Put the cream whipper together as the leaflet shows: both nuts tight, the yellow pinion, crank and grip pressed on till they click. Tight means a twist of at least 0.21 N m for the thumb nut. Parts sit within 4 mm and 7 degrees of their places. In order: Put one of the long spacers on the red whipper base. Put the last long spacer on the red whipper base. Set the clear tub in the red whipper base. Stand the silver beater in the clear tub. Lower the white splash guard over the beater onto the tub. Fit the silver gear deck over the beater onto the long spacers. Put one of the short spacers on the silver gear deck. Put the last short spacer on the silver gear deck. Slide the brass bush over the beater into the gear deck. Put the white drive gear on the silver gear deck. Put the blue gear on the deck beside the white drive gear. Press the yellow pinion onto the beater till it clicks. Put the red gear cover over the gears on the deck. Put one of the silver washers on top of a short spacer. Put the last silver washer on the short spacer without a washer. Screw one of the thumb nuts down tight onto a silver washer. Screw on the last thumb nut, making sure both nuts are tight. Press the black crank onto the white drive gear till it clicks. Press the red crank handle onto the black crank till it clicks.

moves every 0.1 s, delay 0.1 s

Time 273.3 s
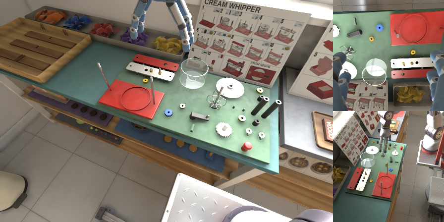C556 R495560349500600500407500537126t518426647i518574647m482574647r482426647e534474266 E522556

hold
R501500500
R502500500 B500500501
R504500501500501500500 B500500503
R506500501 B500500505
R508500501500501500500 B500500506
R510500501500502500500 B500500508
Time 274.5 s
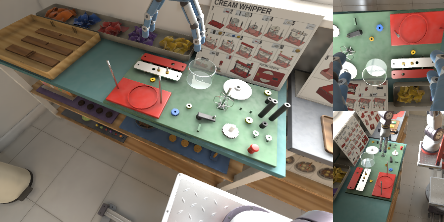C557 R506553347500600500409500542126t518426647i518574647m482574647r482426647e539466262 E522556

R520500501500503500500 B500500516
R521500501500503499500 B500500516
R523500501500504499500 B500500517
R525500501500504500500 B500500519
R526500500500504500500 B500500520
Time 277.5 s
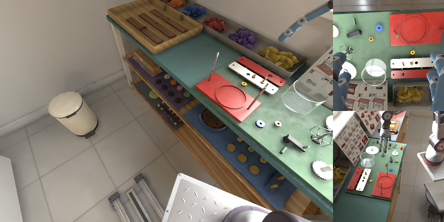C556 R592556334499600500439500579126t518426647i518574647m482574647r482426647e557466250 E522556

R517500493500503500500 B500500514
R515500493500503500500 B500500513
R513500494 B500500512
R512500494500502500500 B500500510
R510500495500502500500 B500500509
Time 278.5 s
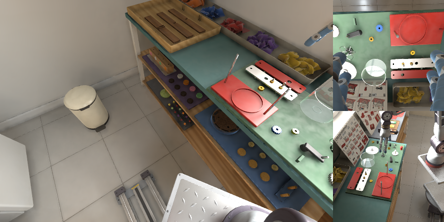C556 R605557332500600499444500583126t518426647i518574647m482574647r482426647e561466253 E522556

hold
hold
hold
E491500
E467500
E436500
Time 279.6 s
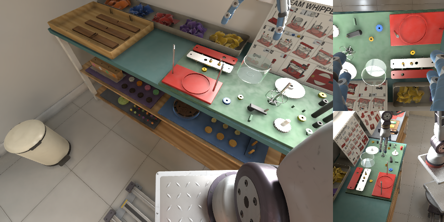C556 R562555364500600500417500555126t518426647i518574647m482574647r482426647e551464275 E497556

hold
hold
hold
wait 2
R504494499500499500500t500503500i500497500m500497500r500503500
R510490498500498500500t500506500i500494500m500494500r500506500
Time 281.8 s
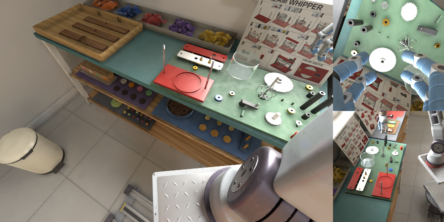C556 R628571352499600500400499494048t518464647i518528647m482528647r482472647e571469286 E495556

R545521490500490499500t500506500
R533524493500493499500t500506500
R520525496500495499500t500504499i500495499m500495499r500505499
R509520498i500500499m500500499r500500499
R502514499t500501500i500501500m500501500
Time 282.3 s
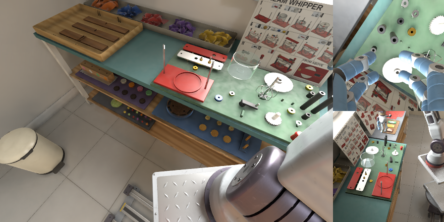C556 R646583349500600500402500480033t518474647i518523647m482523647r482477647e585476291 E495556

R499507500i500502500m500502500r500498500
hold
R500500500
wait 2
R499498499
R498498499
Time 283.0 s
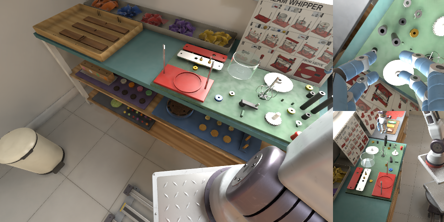C556 R646586348500600500402500480034t518475647i518525646m482525646r482475646e586476292 E495556

R495507497
R493520496
R492530495
R492534495
R495531497
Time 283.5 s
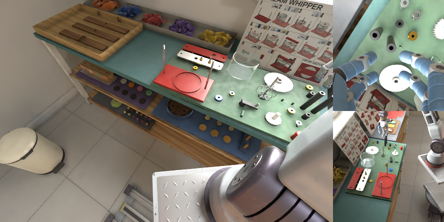C556 R643595346500600500402500480034t518475647i518525646m482525646r482475646e587477293 E495556

R498526499
R500519499
R500512499
hold
hold
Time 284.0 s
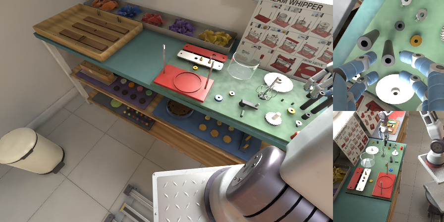C556 R642606346500600500402500480034t518475647i518525646m482525646r482475646e591480297 E495556

hold
Rt500504500i500497500m500497500r500503500
Rt500506500i500495500m500495500r500504500
Rr500504500
Rt500506500i500495500m500495500r500504500
Rt500506500i500495500m500495500r500504500
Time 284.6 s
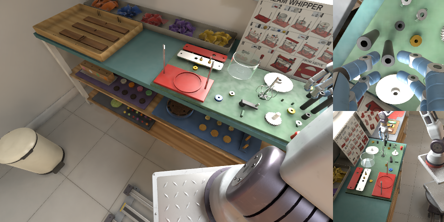C556 R642606346500600500402500480024t518480647i518521646m482521646r482479646e591480297 E495556

Rt500506500i500495500m500495500r500504500
Rt500506500i500495500m500495500r500504500
Rt500500499i500500499m500495500r500504500
Ri500500499m500495500r500504500
Rm500495500r500504500
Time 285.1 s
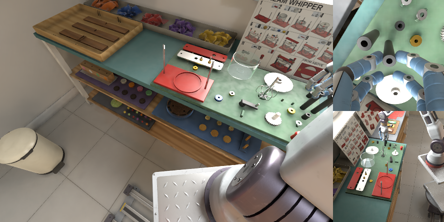C556 R642606346500600500402500480017t518485647i518518647m482513647r482484646e591480297 E495556

Rm500495500r500504500
Rm500495500r500505500
Rm500495500r500505500
Rm500496500r500505500
Rm500497500r500505500
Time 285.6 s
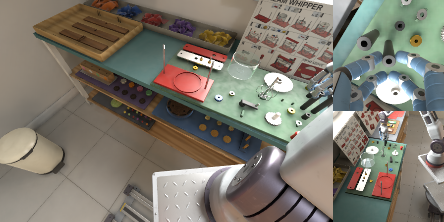C556 R642606346500600500402500480018t518484646i518518646m482506647r482491647e591480297 E495556

Ri500499500m500498499r500501499
Rt500504499i500494498m500493497r500506497
Rt500506498i500490497m500490495r500509495
Rt500503499i500495498m500494497r500505498
Rt500503499i500495499r500506498
Rt500504499m500494498
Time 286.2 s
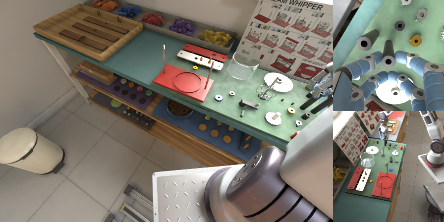C556 R642606346500600500402500480016t518485646i518517646m482505646r482492646e591480297 E495556

hold
R500497500i500494498m500493497r500507497
R500490500t500505499i500493498m500492497
R500486500t500505498m500492496r500508497
R500487500i500492497m500491496
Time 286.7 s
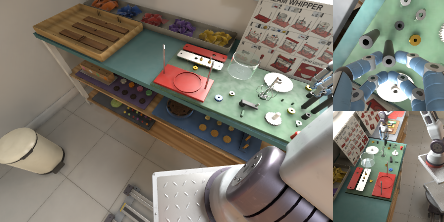C556 R642603346501600500402501480015t518486647i518517646m482505647r482493646e590480296 E495556

R500491500t500506498r500509497
Ri500491497
R500499500m500491496r500509496
Rm500490496
Ri500491497
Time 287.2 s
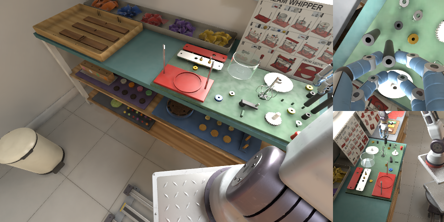C556 R642600346500600500402500480015t518486647i518517646m482505647r482493647e588478295 E495556

R500496500r500509496
R499489501
R493478502m500490495
R484468504
R474463506
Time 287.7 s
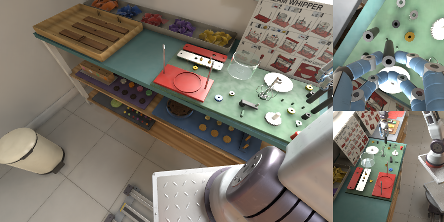C556 R640593346501600500402501480015t518486647i518517646m482504647r482493646e586477293 E495556

R465466509
R459471510
R456475511
R454477511500500501500t500508497i500489497m500488495r500512495
R454480512t500509496i500488496m500487493r500513494
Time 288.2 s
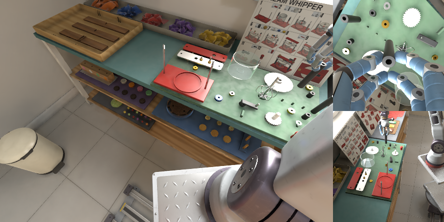C556 R619576351501600500402501480014t518486647i518516646m482504647r482493647e570469286 E495556

R453483512i500487495m500486493
R453484512t500509496r500514494
R452483512i500486495
R452483512
R452484512
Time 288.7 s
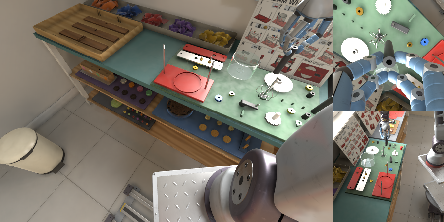C556 R593567358501600500402501480013t518487646i518516646m482504647r482493647e559465280 E495556

R453484511
R453485511
R453485512
R452485512
R452484512
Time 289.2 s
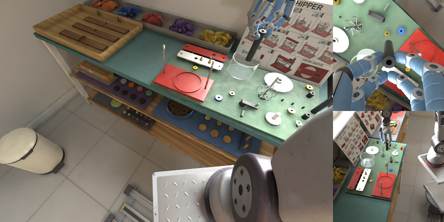C556 R567558364501600500402501480013t518487646i518516646m482504647r482493647e551464276 E495556

R454487512
R458491510501499501500
R467499508
R479509506t500507497i500489496m500488494r500512494
R489515504t500506498i500490497m500489495r500511495
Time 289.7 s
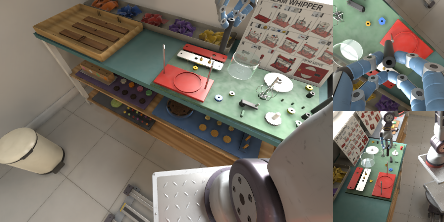C556 R546554369501600501402501479013t518487646i518516646m482504647r482493647e547464278 E495556

R496514501500500500500t500504499i500495498m500493497r500507497
R499509500
R500504500
Ri500494498
hold
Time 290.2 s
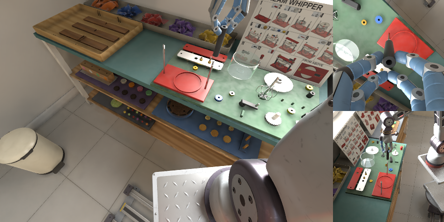C556 R544559370501600501402501479014t518486647i518517646m482504647r482493647e546465280 E495556

hold
R500506500
R500512499501500500500
R500513499
R500511499
R500509500
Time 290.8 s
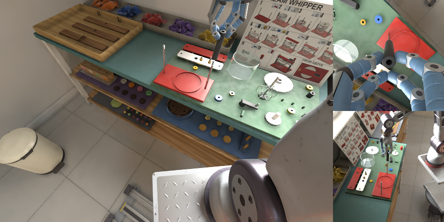C556 R544563370501600502402501479014t518486647i518517646m482504647r482493647e546465281 E495556

R500506500
hold
hold
hold
R500506500
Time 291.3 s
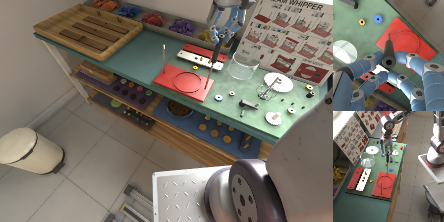C556 R544566370501600502402501479014t518486647i518517646m482504647r482493647e546465282 E495556

R500511501
R500511501
R500508500
R500505500
hold
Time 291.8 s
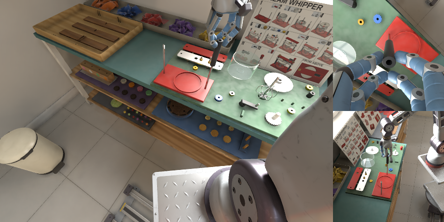C556 R544570370501600502402501479014t518486647i518517646m482504647r482493647e546466284 E495556

hold
R500508500
R500517500
R500525500
R500529500
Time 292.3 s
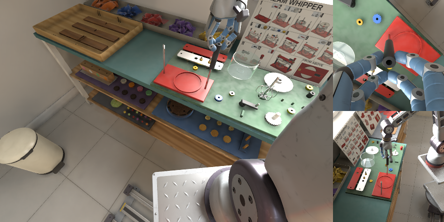C556 R544574370501600502402501479014t518486647i518517646m482504647r482493647e546466286 E495556

R500532500
R500533500
R500533500
R500532500
R500527500
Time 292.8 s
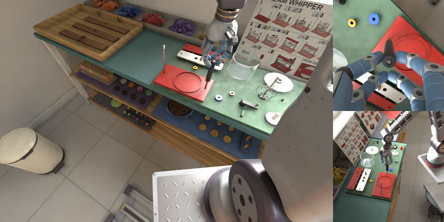C556 R544592370501600502402501479014t519486647i518517646m482504647r482493647e546470295 E495556

R500523500
R500516500
R500510500
R500504500
hold
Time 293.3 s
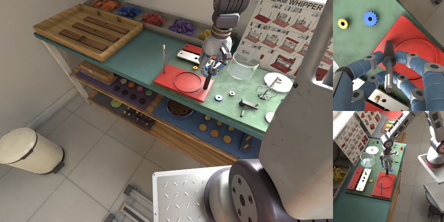C556 R544602370501600502402501479014t519486647i518517646m482504647r482493647e546473302 E495556

hold
Ri500495499m500494498r500506498
Rt500501499i500498499m500498499r500502499
Rt500499500i500501500m500501500r500499500
R500500501
R500498501t500499500i500501500m500501500r500499500
R500495500t500499500i500501500
R500490500t500497500i500503500m500503500r500497500
R500486500t500494500i500506500m500508500r500492500
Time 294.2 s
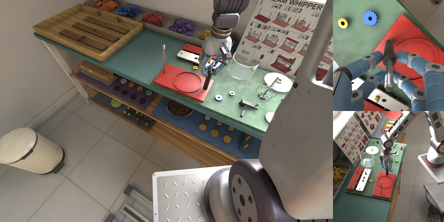C556 R544602370501600502402501479018t519485647i518519647m482506647r482491647e546472302 E495556

R500487500t500491500i500509500m500514500r500487500
R500490500t500491500i500509500m500516500r500487500
R500495500t500495500i500506500
Rt500499500i500502500
Ri500499500
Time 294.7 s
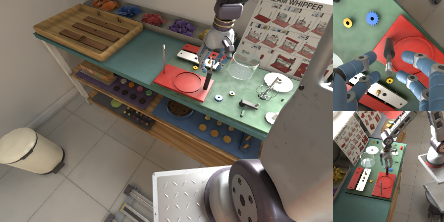C556 R544596370501600502402501479039t519474647i518529647m482522647r482477647e546471298 E495556

Ri500498500
R500499500i500497500
R500492500i500497500
R501482500
R503469500
R504458499
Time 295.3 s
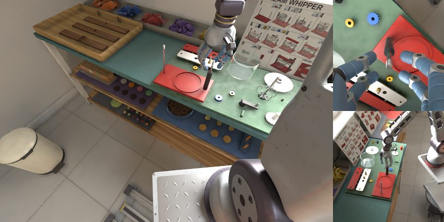C556 R544592370501600502402501479035t519474647i518526647m482525647r482475647e546470295 E495556

R507451498
R510450497
R514451496
R519453495
R527458493
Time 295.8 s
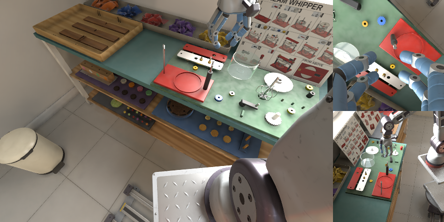C556 R549567368500600502402501479035t519474647i518525647m482525647r482475647e547465281 E495556

R535464490
R543475488499500500500
R547485487
R549496487
R550503486
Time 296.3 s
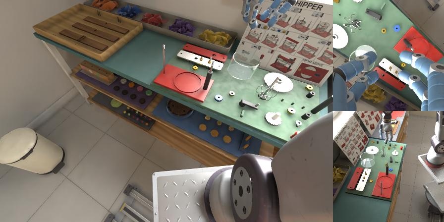C556 R569550363500600502402500479035t519474647i518525647m482525647r482475647e551463272 E495556

R550510487
R549514487
R549519487499499499500
R548521487
R546522487
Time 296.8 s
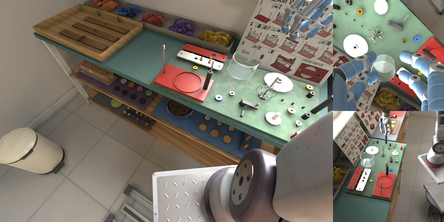C556 R596556356500600501402500479035t519474647i518525647m482525647r482475647e556464274 E495556

R546522487
R546523488
R546523489
R546523488
R545524488
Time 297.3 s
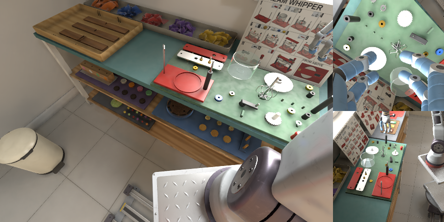C556 R621568349500600501402500478035t519474647i518525647m482525647r482475647e567467281 E495556

R544525488499500500500
R542528488
R538531489
R532534491
R522533495
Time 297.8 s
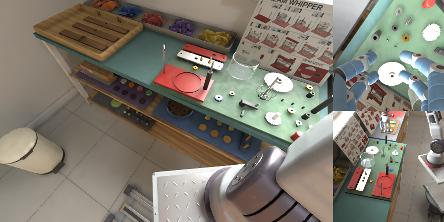C556 R644583343499600500402499478035t519474647i518525647m482525647r482475647e583474288 E495556

R511529497
R504522499
R501514500
R499507500
R499502500
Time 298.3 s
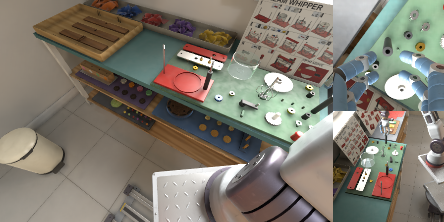C556 R651596341499600500402499478035t519474647i518525647m482525647r482475647e592479292 E495556

hold
hold
R500505501
R501511501500499500500
R501517501
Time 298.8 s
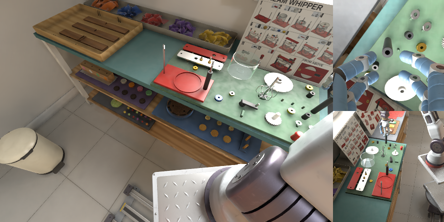C556 R651598341500600500402500478035t519474647i518525647m482525647r482475647e592479293 E495556

R500518500
R500514500
R500508500
R500504500
hold
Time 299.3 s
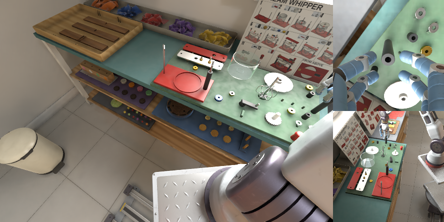C556 R651606341500600500403500478035t519474647i518525647m482525647r482475647e595482295 E495556

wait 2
Rt500504500i500497500m500495500r500504500
Rt500505500i500495500m500493500r500506500
Rt500505500i500495500
Rt500505500i500495500m500493499r500506499
Rt500505500i500495500m500493499r500506499
Rt500505500i500495500m500494500r500506500
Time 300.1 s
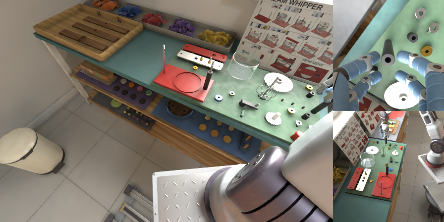C556 R651606341500600500403500478024t519481647i518520647m482518647r482481647e595482295 E495556

Rt500505500i500495500m500495500
Rt500501500i500499500m500495500r500504500
Rm500494500r500505500
Rm500495500r500505500
Rm500495500r500505500
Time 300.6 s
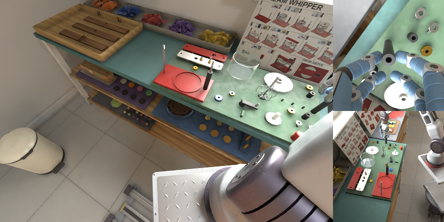C556 R651606341500600500403500478018t519484647i518518647m482509647r482488647e595482295 E495556

Rr500505500
Rt500504498i500495498m500496498r500503498
Rt500507498i500490497m500492496r500508496
Rt500510496i500485494m500487493r500512493
Rt500510496
